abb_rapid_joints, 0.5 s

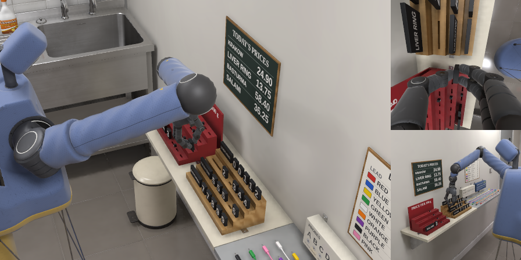R joints 123 32 -116 123 -70 7 3, 679 -123 160, 21 -3 -98, -98 8 -21, 7, tips 0 -14 175, 15 15 178, -15 15 178. Torso joints 645. Base. Camera -111 -1680 1449, 38 72 -58, 89 -46 1
MoveAbsJ [122.9,31.9,-116.0,123.5,-70.0,6.7,3.1], vmax, fine, tool0;
g_MoveTo 7.1;
Set_thumb [0.0,-14.3,175.5];
Set_index [15.2,15.4,177.7];
Set_middle [-15.2,15.3,177.9];
Set_torso [644.7];
Set_base [0.0,0.0,0.0];

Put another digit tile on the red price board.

MoveAbsJ [119.7,19.6,-112.9,114.6,-68.4,14.3,7.8], vmax, fine, tool0;
g_MoveTo 0.0;
Set_thumb [0.0,-4.2,171.4];
Set_index [15.2,3.4,172.7];
Set_middle [-15.2,3.3,172.9];
Set_torso [646.2];
Set_base [-0.1,0.2,0.0];
